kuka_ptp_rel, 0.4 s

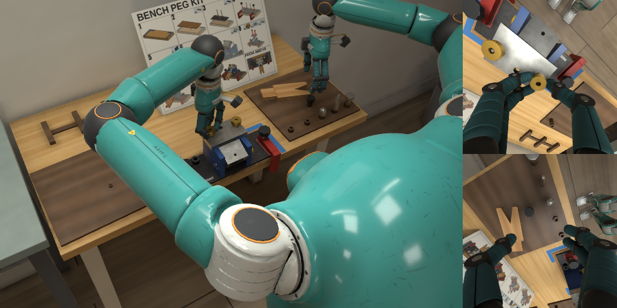R joints 77 68 -56 92 87 -92 -118, 514 -307 142, 0 0 -100, -93 38 0, 76, tips 0 -47 146, 12 46 147, -12 46 147. L joints 97 37 -76 86 -90 87 -167, 495 38 130, -2 0 -100, -57 82 1, 16, tips 0 16 146, 12 -18 146, -12 -15 146. Torso joints 461. Base. Camera -182 425 934, 54 -37 -75, -53 -85 3

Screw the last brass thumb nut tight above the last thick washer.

R: PTP_REL {A1 -0.01, A2 0.03, A3 0.01, A4 0.05, A5 0.01, A6 0.00, A7 0.02}
R: GRIP(76.6)
L: PTP_REL {A1 -0.06, A2 0.02, A3 -0.05, A4 0.15, A5 -0.06, A6 -0.07, A7 0.12}
L: GRIP(28.0)
L: SET_thumb({thumb_x 0.0, thumb_y 21.0, thumb_z 5.3})
L: SET_index({index_x 0.0, index_y -17.6, index_z 3.9})
L: SET_middle({middle_x 0.0, middle_y -13.9, middle_z 2.7})
